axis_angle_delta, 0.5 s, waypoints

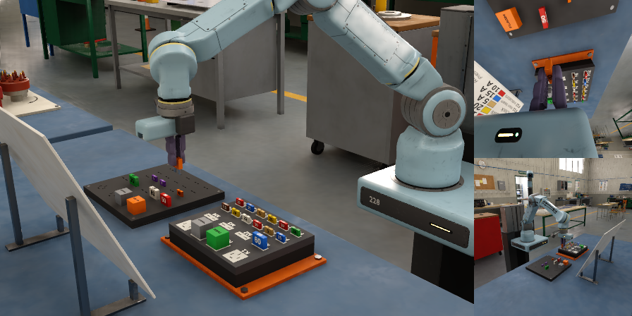R 642 -160 134, 0 -1 -100, -100 -1 0, 8. Base. Camera 1204 792 537, -56 -75 -35, -80 60 -2

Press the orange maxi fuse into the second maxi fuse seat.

position: -0.2 16.9 -1.1; rotation: 0.94 0.31 0.12 0.2; gripper: 0.0
base: 0.0 0.0 0.0
